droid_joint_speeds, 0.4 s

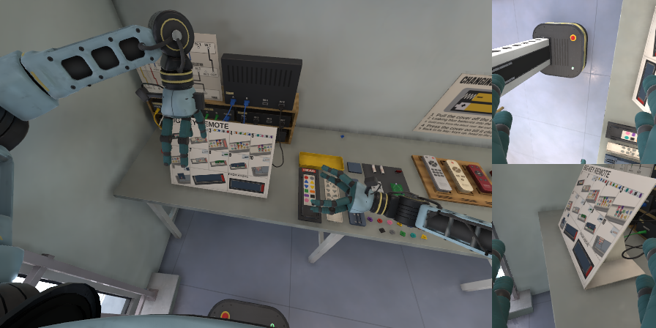R joints 63 63 -106 87 13 48 134, 475 -162 1035, 27 95 -17, 96 -28 0, 112, tips 19 -66 131, 19 66 131, -19 67 131, -19 -66 131. L joints 100 46 -90 95 -69 106 53, 434 197 1207, -29 -1 -96, 96 1 -29, 112, tips 19 66 131, 19 -66 131, -19 -66 131, -19 66 131. Torso joints 859. Base. Head 9 52. Camera 129 11 1553, 61 9 -79, 15 -99 0

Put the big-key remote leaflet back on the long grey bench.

done
